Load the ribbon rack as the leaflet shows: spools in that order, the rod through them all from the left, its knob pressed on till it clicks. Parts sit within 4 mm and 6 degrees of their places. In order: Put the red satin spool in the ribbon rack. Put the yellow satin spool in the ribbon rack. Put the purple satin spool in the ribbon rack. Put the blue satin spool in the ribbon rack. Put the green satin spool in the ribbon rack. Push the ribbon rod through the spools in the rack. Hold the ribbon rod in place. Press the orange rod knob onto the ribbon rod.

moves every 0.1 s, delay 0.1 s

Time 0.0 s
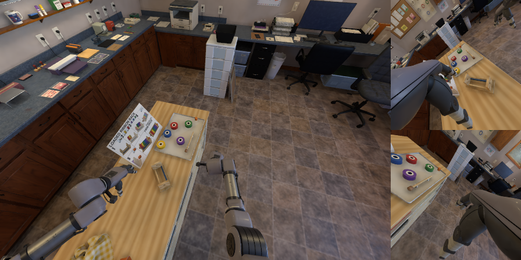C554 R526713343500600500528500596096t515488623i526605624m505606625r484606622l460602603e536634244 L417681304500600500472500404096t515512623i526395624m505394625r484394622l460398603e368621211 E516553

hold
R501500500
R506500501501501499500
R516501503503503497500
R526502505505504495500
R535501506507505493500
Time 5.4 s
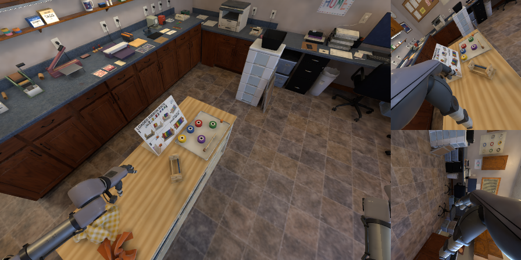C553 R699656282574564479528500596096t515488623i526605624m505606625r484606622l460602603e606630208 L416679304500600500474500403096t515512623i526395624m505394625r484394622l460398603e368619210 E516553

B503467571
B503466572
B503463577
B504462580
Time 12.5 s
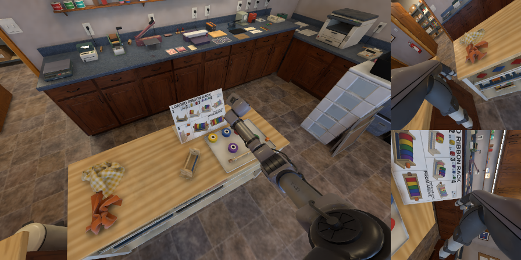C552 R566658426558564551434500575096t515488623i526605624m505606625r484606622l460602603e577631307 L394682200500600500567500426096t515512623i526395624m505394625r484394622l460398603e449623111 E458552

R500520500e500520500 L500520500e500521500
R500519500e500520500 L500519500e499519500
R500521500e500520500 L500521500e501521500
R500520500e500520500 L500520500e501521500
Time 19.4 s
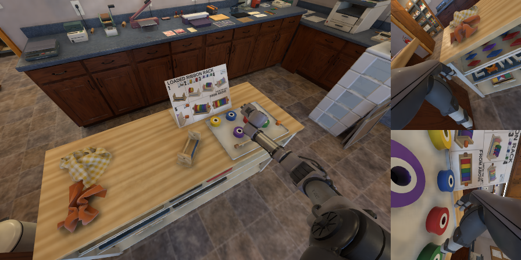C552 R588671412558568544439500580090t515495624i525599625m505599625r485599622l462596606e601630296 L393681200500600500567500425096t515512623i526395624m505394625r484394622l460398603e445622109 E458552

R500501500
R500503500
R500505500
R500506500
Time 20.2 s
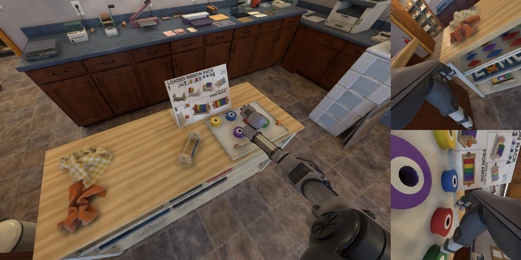C552 R588674412558568544439500580090t515495624i525599625m505599625r485599622l462596606e599631296 L393681200500600500567500425096t515512623i526395624m505394625r484394622l460398603e445622109 E458552

R500506500
R500505500
R499505500
R499506500
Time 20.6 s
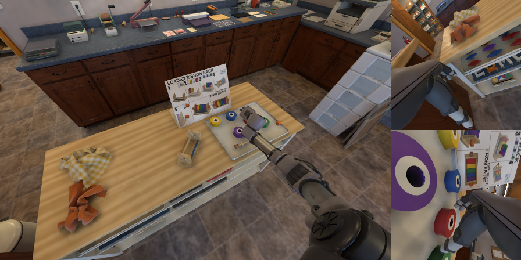C552 R588677412558568544439500580090t515495624i525599625m505599625r485599622l462596606e597632295 L393681200500600500567500425096t515512623i526395624m505394625r484394622l460398603e445622109 E458552

R500507500
R500506501
R500506501
R500506500
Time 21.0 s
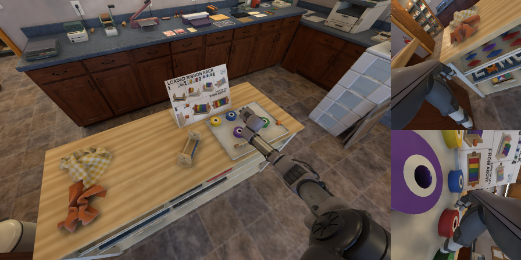C552 R588679412558568544439500580090t515495624i525599625m505599625r485599622l462596606e596634295 L393681200500600500567500425096t515512623i526395624m505394625r484394622l460398603e445622109 E458552

R500504499
hold
hold
Rt500501500m500499500r500502500
Rt502514500i499492501m500487500r499512497l499505498
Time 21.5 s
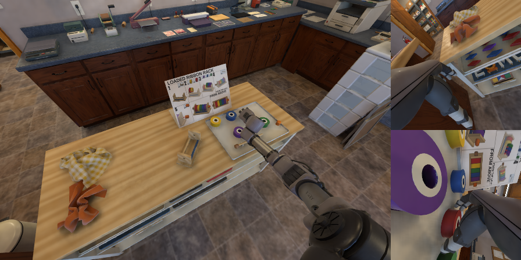C552 R588681412558568544439500580090t515495624i525599625m505599625r485599622l462596606e595634295 L393681200500600500567500425096t515512623i526395624m505394625r484394622l460398603e445622109 E458552

Rt503524502i499487502m500488501r499512497l499504498
Rt503524501i499487502m500490501r499511496l499505497
Rt502520499i499487500m500491500r499507498l499506496
Rt503523498i499487500m500489500r499505499l498507496
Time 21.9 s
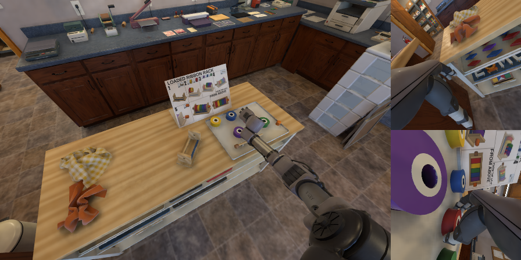C552 R588681412558568544439500580064t518511626i524589627m505590626r483613618l461601604e595634295 L393681200500600500567500425096t515512623i526395624m505394625r484394622l460398603e445622109 E458552

Rt503527497r500504499l498507495
Rr500504499l499505497
hold
Rt503525497
Rr500501500
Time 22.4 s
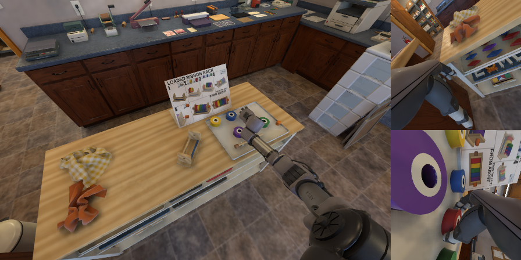C552 R588681412558568544439500580063t518512626i524589627m505590627r483620617l459610598e595634295 L393681200500600500567500425096t515512623i526395624m505394625r484394622l460398603e445622109 E458552

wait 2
R500497501
R500493501
R500486501
R500479500
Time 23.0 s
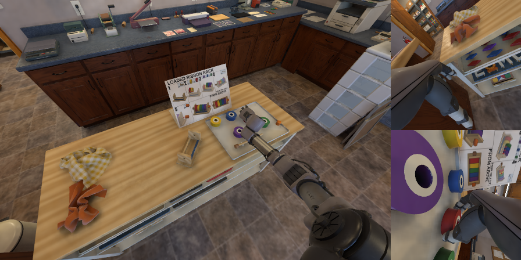C552 R588680412558568544439500580062t519512627i524589627m505590627r482621617l459610598e595634295 L393681200500600500567500425096t515512623i526395624m505394625r484394622l460398603e445622109 E458552

R500477500
R498477499
R494477496497499502500
R489478493494498504500
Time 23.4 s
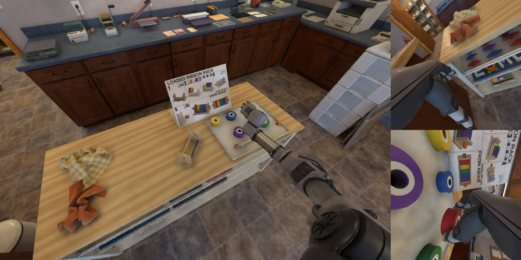C552 R587669412558569544439500579062t520512627i524589627m505590627r482621617l459610598e601630296 L393681200500600500567500425096t515512623i526395624m505394625r484394622l460398603e445622109 E458552

R483479490491497506500
R477480486489496508500
R475481484487495510500
R474482483486495510500
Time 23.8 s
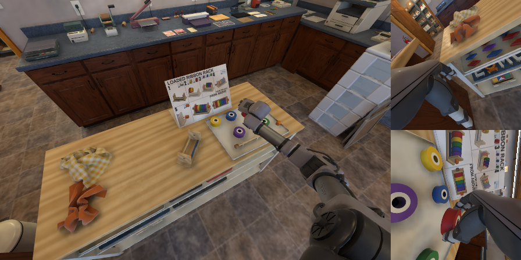C552 R580661407550578538436504576062t520512627i524589627m505590627r482621617l459610598e607622298 L393681200500600500567500425096t515512623i526395624m505394625r484394622l460398603e445622109 E458552

R472483483486495510500
R471484484487496510500
R471485484487496510500
R471488482486496510500
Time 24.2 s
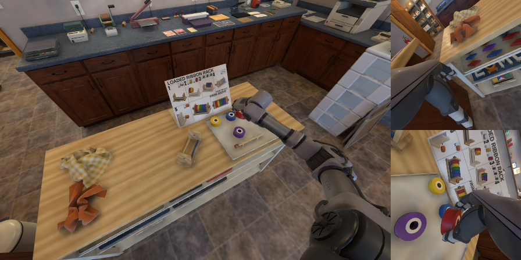C552 R566654398534591522428510569062t520512627i524589627m505590627r482621617l459610598e610615302 L393681200500600500567500425096t515512623i526395624m505394625r484394622l460398603e445622109 E458552

R471492482487496510500
R469496481487495509500
R468498480487495509500
R468499480487496510500
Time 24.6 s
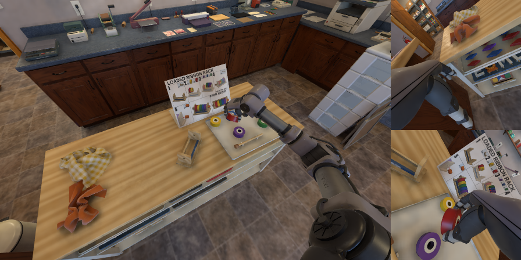C552 R554651390521597508423512562062t520512627i524589627m505590627r482621617l459610598e606615306 L393681200500600500567500425096t515512623i526395624m505394625r484394622l460398603e445622109 E458552

R467499479487496510500
R467501480487496509500
R469502481487496509500
R470501480487496509500
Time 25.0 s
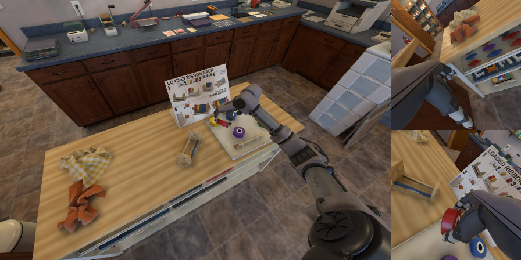C552 R539651381507599489417512555062t520512627i524589627m505590627r482621617l459610598e599619307 L393681200500600500567500425096t515512623i526395624m505394625r484394622l460398603e445622109 E458552

R471500481488496509500
R471499482488496509500
R469499482487495509500
R469500482487495509500
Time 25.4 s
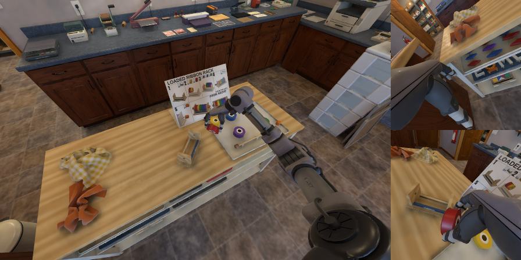C552 R525651371495596471412510547062t520512627i524589627m505590627r482621617l459610598e590623309 L393681200500600500567500425096t515512623i526395624m505394625r484394622l460398603e445622109 E458552

R470500482488496509500
R470499481488496509500
R470498480487496509500 L500500500
R470498479487496509500
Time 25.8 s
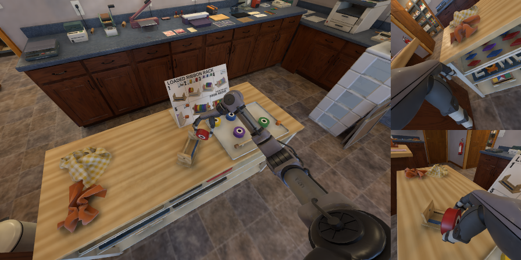C552 R511651363485587453408506539062t520512627i524589627m505590627r482621617l459610598e581627309 L393681200500600500567500425096t515512623i526395624m505394625r484394622l460398603e445622109 E458552

R472501481489496508500
R476504484491497507500
R481509486494498505500
R486515488497499502500
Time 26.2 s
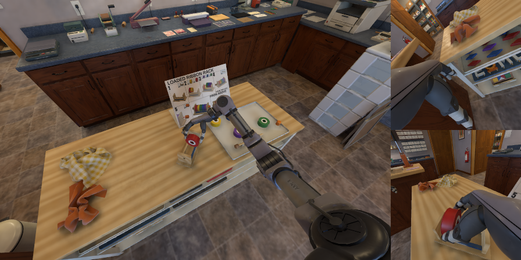C552 R499650354479575438406501533062t520512627i524589627m505590627r482621617l459610598e572631308 L393681200500600500567500425096t515512623i526395624m505394625r484394622l460398603e445622109 E458552

R489518489
R490519491
R491518493
R492517494
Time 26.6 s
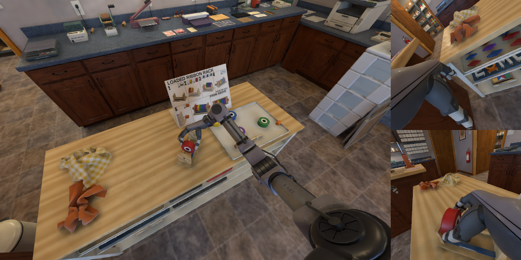C552 R493658349478573436405500532062t520512627i524589627m505590627r482621617l459610598e568635304 L393681200500600500567500425096t515512623i526395624m505394625r484394622l460398603e445622109 E458552

R494513496
R496508498
R498503499
hold
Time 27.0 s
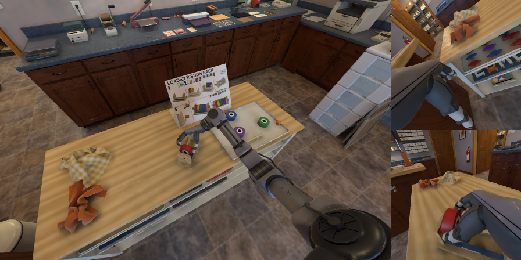C552 R490664347478573436405500532062t520512627i524589627m505590627r482621617l459610598e565637302 L393681200500600500567500425096t515512623i526395624m505394625r484394622l460398603e445622109 E458552

R500500500
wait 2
R500501500
R500503499500499500500
R499505498
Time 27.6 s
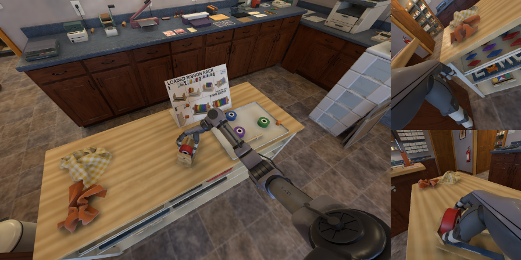C552 R490664347478573436405500532062t520512627i524589627m505590627r482621617l459610598e565638302 L393681200500600500567500425096t515512623i526395624m505394625r484394622l460398603e445622109 E458552

R498504498500499500500
R498505498
R498505499501499500500
R498505498
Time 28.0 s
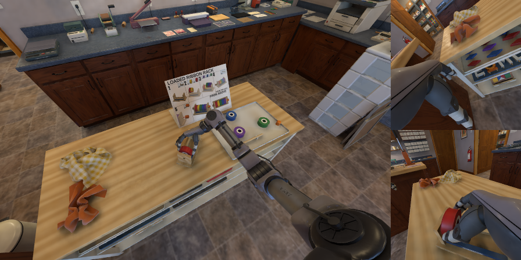C552 R489666346479573436405500531062t520512627i524589627m505590627r482621617l459610598e564638301 L393681200500600500567500425096t515512623i526395624m505394625r484394622l460398603e445622109 E458552

R498505498
R500505498500499500500
R501504499
R500503500
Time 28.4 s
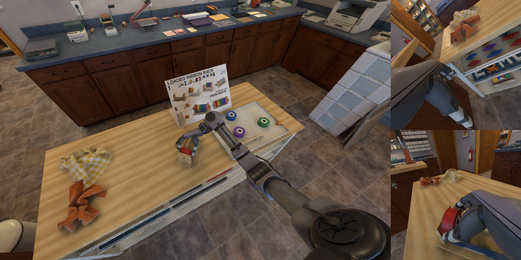C552 R489669345480574436404499529062t520512627i524589627m505590627r482621617l459610598e563639300 L393681200500600500567500425096t515512623i526395624m505394625r484394622l460398603e445622109 E458552

R500503500
R500504499
R500504499
R500503500
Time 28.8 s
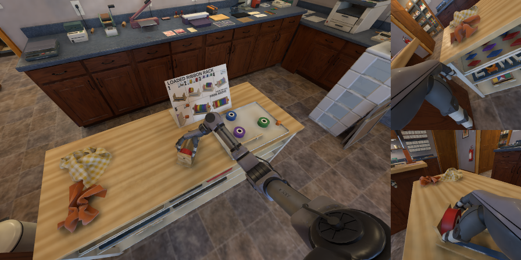C552 R489670345480574436404499529062t520512627i524589627m505590627r482621617l459610598e562639300 L393681200500600500567500425096t515512623i526395624m505394625r484394622l460398603e445622109 E458552

hold
R500501500
R500502500
hold
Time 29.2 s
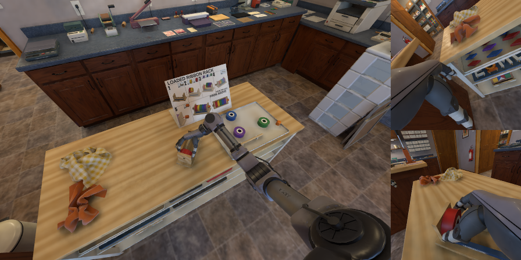C552 R489671345480574436404500529062t520512627i524589627m505590627r482621617l459610598e562639300 L393681200500600500567500425096t515512623i526395624m505394625r484394622l460398603e445622109 E458552

hold
R500500499
hold
R500500499
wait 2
Rt496485498i500501500m500513499
Rt495480498i500499501
Rt495477496i500497501m500513499
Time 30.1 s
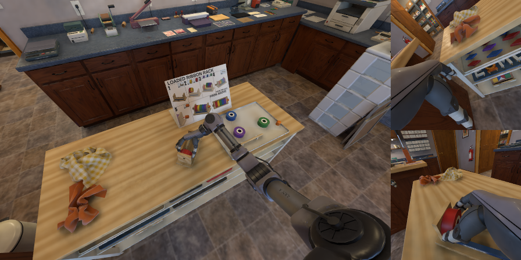C552 R489671344480574436404500529064t519511626i524589627m505591627r482621617l459610598e562640300 L393681200500600500567500425096t515512623i526395624m505394625r484394622l460398603e445622109 E458552

Rt497482496i500495501m500506500
Rt498486495i500498501m500500501
Rt499493498i500500501m500497501
Ri500504500
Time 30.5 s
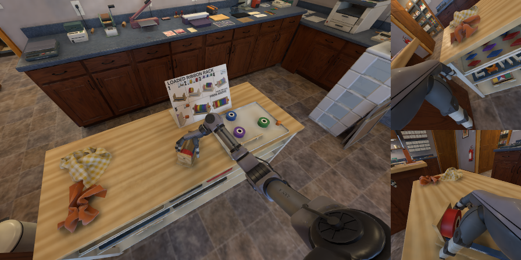C552 R489671344480574436404499529096t514485622i524589628m505604627r482621617l459610598e562640300 L393681200500600500567500425096t515512623i526395624m505394625r484394622l460398603e445622109 E458552

Rt500501500i501512497
Rm500499500
Rt501503501i501506498m500500499
Rt501506503i501506499
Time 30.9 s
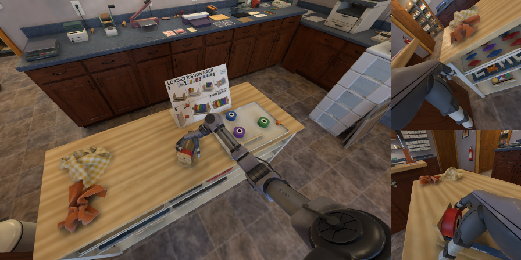C552 R489671344480574436404500529096t514483621i525597627m505601627r482621617l459610598e563640300 L393681200500600500567500425096t515512623i526395624m505394625r484394622l460398603e445622109 E458552

Rt501507503
R500499500t501510503m500501499r502484505l502491506
R500496501t500506501i500498499m500498499r502481505l502489507
R500492503t500505500i499495500m500497499
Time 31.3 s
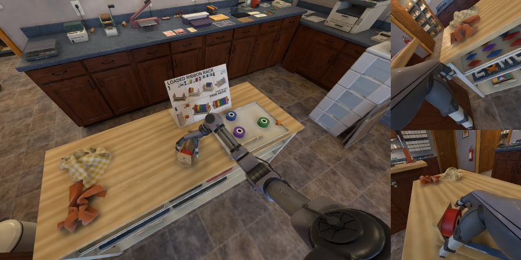C552 R489671344480574436404499529096t515491624i526602625m505601626r483617618l459608599e562640300 L393681200500600500567500425096t515512623i526395624m505394625r484394622l460398603e445622109 E458552

R500486505t500503500i500495500m500496500r501493501
R500481507t500506501i500497501m500498500r501494500l501496502
R501480508t500501500i500499500r500498500l500499500
R501478508m500499500r500497500l501497501
